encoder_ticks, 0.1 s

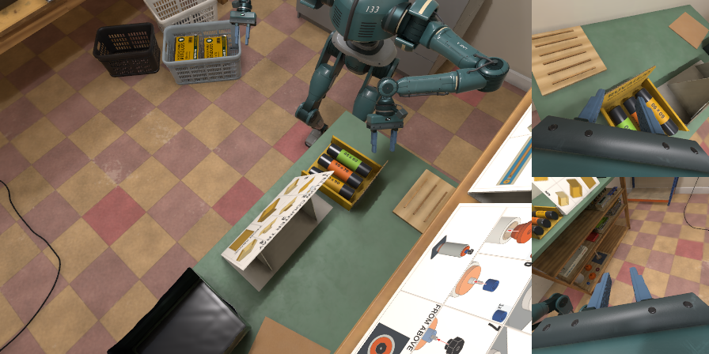R joints 83 127 -104 128 -55 31 -56, 308 -418 948, 70 38 -61, 47 -88 -1, 33. L joints 115 65 -119 127 -129 88 108, 471 352 1000, 54 44 -71, 67 -74 5, 54. Torso joints 377. Base. Camera 1169 415 2038, -32 -29 -90, -60 80 -4
2995,3497,867,3509,1426,2398,1407,33,3354,2784,692,3491,575,3045,3279,54,377,0,0,2048

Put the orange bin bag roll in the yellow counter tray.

2994,3497,868,3509,1425,2397,1408,33,3394,2998,671,3570,484,2916,3028,54,377,0,0,2048
